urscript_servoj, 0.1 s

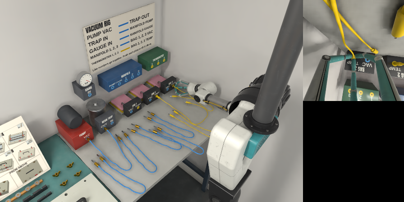R joints 7 38 -7 71 31 -16 -60, 675 -606 33, 87 -14 -47, 31 90 32, 7, tips 0 -11 198, 9 6 198, -7 5 198. Torso joints 532. Base. Camera -149 555 1101, 51 -57 -64, -74 -67 0
servoj([0.1202, 0.6599, -0.1138, 1.2369, 0.5438, -0.2737, -1.0543])
rq_move(245)
set_thumb([0.000, -0.011, 0.198])
set_index([0.009, 0.006, 0.198])
set_middle([-0.007, 0.005, 0.198])
set_torso([0.532])
set_base([0.000, 0.000, 0.0000])

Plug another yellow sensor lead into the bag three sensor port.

servoj([0.1415, 0.6642, -0.1293, 1.2175, 0.5547, -0.2725, -1.0585])
rq_move(232)
set_thumb([0.000, 0.008, 0.190])
set_index([-0.015, -0.010, 0.185])
set_middle([0.015, -0.008, 0.187])
